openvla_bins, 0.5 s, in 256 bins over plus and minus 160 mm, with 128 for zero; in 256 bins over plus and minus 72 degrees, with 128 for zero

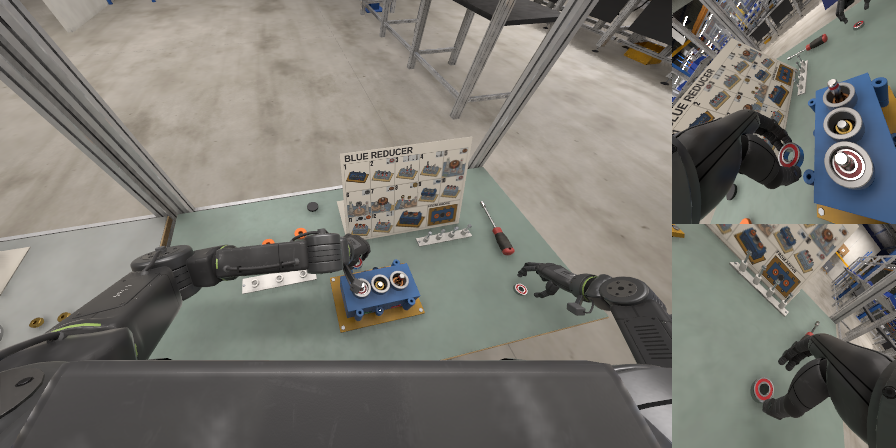R 565 174 651, 0 56 83, -21 -81 55, 48, tips 12 8 104, 20 69 106, 5 70 105, -8 33 56, -18 33 50. L 53 99 593, 0 56 83, -68 61 -41, 29, tips 13 -19 104, 20 -61 105, 5 -61 105, -8 -35 47, -18 -35 43. Base. Head 0 56. Camera 1549, 0 -56 -83

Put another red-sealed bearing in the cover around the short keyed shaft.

128 128 128 128 128 128 153 128 128 128 128 128 128 128 128 128 128 128 128 128 128 128 165 154 120 128 131 135 46 128 128 128 128 128 128 128 128 128 128 128 128 128 128 128 128 128 128 128 128
